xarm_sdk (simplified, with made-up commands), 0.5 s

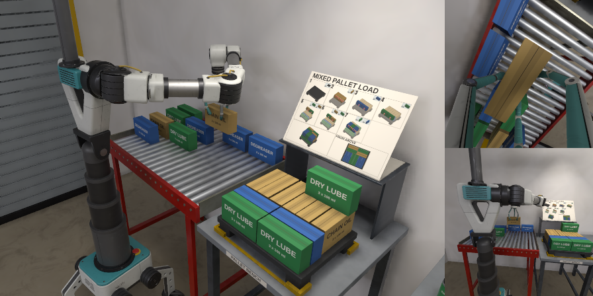R 566 -198 1038, 3 0 -100, -99 15 -3, 77, tips 0 -42 204, 41 22 199, -41 22 200. Base. Camera -629 -1253 1674, 67 58 -46, 65 -76 0
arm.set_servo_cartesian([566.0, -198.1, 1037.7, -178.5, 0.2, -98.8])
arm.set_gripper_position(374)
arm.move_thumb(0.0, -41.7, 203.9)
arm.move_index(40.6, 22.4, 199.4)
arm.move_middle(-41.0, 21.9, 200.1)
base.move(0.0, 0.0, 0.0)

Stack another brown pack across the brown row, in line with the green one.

arm.set_servo_cartesian([487.7, -308.3, 1041.2, -178.7, 0.3, -98.3])
arm.set_gripper_position(301)
arm.move_thumb(0.0, -31.5, 202.7)
arm.move_index(38.0, 16.1, 199.1)
arm.move_middle(-38.0, 14.4, 199.5)
